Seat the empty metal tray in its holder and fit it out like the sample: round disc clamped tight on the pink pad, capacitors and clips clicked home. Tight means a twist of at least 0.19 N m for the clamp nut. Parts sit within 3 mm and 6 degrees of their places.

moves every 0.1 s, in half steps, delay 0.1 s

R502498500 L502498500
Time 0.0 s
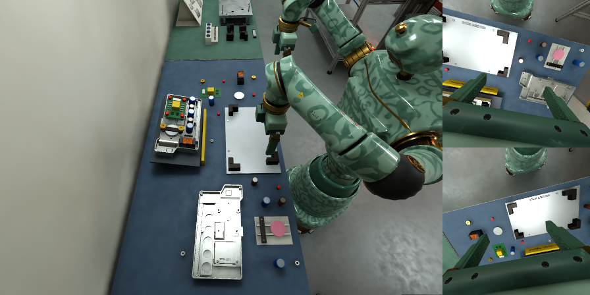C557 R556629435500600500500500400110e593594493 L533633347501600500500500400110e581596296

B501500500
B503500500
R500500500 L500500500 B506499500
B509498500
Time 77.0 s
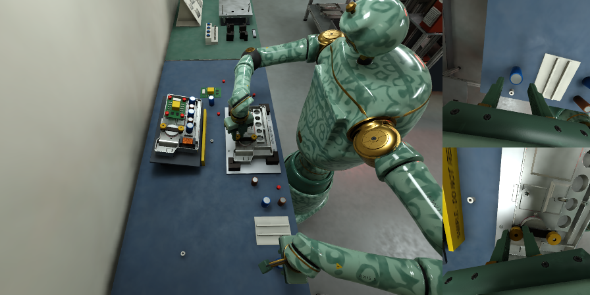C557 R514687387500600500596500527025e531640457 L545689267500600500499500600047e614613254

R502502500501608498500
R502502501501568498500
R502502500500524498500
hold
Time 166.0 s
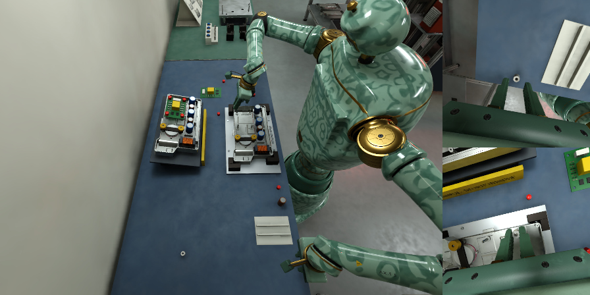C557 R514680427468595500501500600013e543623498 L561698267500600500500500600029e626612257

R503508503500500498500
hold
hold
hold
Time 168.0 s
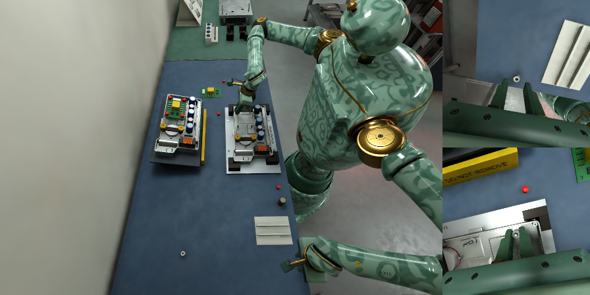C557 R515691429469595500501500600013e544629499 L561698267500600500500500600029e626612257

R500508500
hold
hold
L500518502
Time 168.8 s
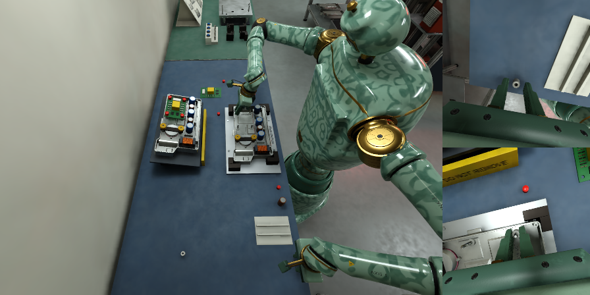C557 R515692429469595500501500600013e544630499 L561705267500600500500500600029e623614256

L500508500
L500504502
hold
hold
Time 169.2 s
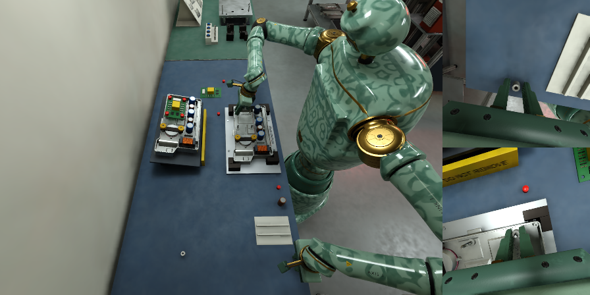C557 R515692429469595500501500600013e544630499 L561707267500600500500500600024e622615255

R502500500500500500514 L502498500500500500476
R502500500500500500508
hold
L500500500
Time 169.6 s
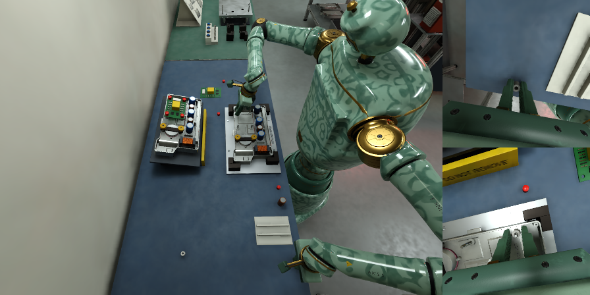C557 R515692429469595500501500600021e544630499 L561707267500600500500500600013e622615255

R500496500 L500496500
R500474500 L500476500
R500448500 L500452502
R499420502 L499426504e525486508
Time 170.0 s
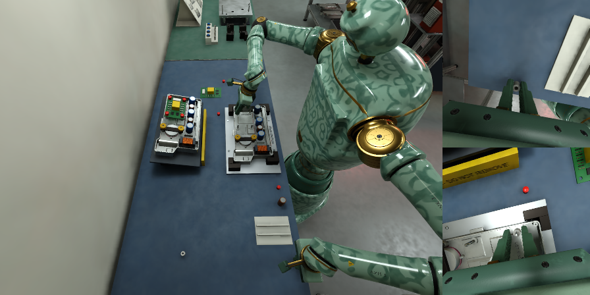C557 R515688428469595500501500600021e544629499 L561704267500600500500500600013e623614256

R495404503500498500500 L493412514e525488508
R474410512500490500500 L479424542
R448430523500482500503 L465448570
R424458535500474500500 L453472587
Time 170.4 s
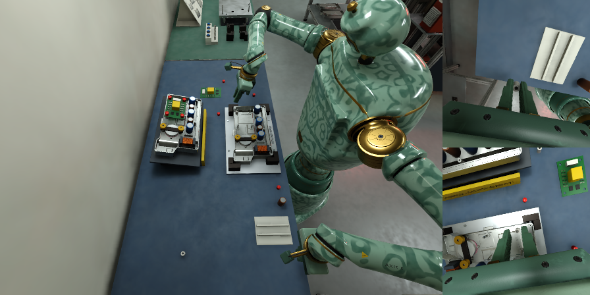C557 R512669430468595499496500600021e546619501 L558687273499600500500500600013e627611257

R409484542500468500500 L449488595
R404496546500464500500 L449494597
R402500546499464502503 L449494597
R403500548499464502500 L451496596
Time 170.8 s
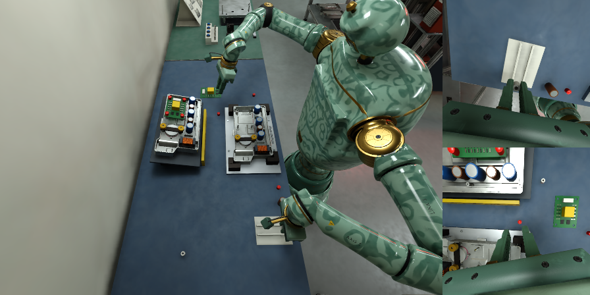C557 R495666438471595492474500597024e548617504 L549685291500600499500501600013e610619254

R403502548500464502500 L456496599e387558517
R403502548501464504500 L465494601e388552529
R404502546501464504503 L473494603e392544538
R410512544500464502500 L485496607502498500500
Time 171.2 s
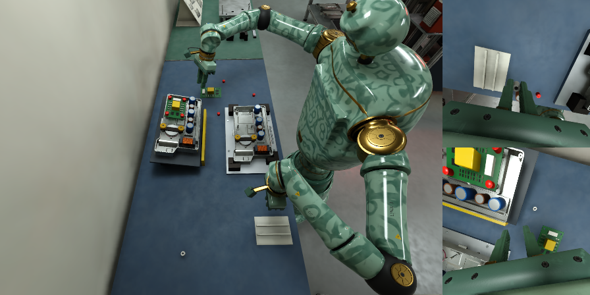C557 R471666450474595483446500584030e545618500 L538683316500600499501501600013e585632257

R419528540500466502500 L488494606
R443562528500480502500 L497494606
R469592516500492502500 L505494608
R490604509 L516494607
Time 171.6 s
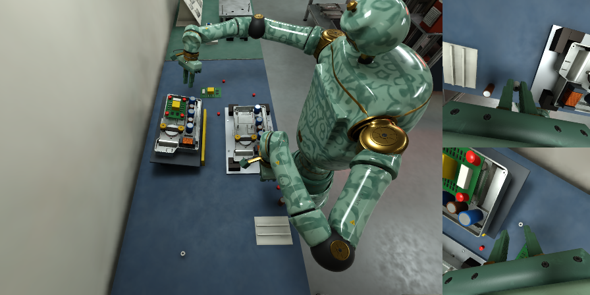C557 R456675457479595477430501571030e538622489 L537683339500600499500501600013e562638269

R500604502 L518494607
R502586500 L513494606
R502562500 L505494606
R502532500 L497492606
